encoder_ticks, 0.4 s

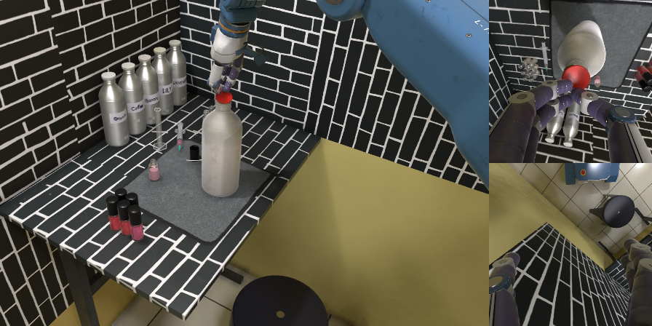R joints 158 0 92 0 -65 -90, 548 -226 444, 0 0 -100, 0 100 0, 126, tips 0 -75 146, 12 74 147, -12 74 147. L joints 115 12 47 -7 -50 -52, 760 357 282, 29 6 -96, -70 70 -16, 0, tips 0 9 145, 12 -5 145, -12 -4 147. Torso joints 842. Camera -39 563 703, 75 -26 -61, -28 -96 7
3843,2048,3096,2048,1311,1024,126,0,-75,146,12,74,147,-12,74,147,3355,2186,2580,1972,1482,1456,0,0,9,145,12,-5,145,-12,-4,147,842

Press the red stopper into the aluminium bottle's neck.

3839,2047,3091,2049,1309,1024,126,0,-75,146,12,74,147,-12,74,147,3347,2186,2570,1974,1479,1455,0,0,9,145,12,-7,145,-12,-4,147,842
